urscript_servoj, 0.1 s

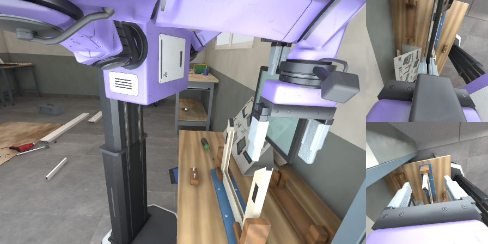R joints 112 62 72 107 -46 -107 -37, 485 -279 339, 0 0 -100, -91 -41 0, 85. L joints 129 11 71 85 -19 -103 32, 460 -24 460, 0 0 -100, -91 -41 0, 8. Torso joints 836. Base. Camera 429 -604 496, -35 86 -37, 92 40 5
servoj([1.9554, 1.0808, 1.2500, 1.8709, -0.7960, -1.8692, -0.6383]) # right
rq_move(25) # right
servoj([2.2514, 0.1894, 1.2459, 1.4806, -0.3320, -1.7961, 0.5631]) # left
rq_move(235) # left
set_torso([0.836])
set_base([0.000, 0.000, 0.0000])

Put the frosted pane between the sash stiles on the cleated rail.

servoj([1.9546, 1.0813, 1.2499, 1.8723, -0.7987, -1.8674, -0.6381]) # right
servoj([2.3017, 0.1909, 1.2778, 1.6299, -0.3332, -1.7151, 0.6547]) # left
rq_move(255) # left
set_base([0.000, 0.000, 0.0005])
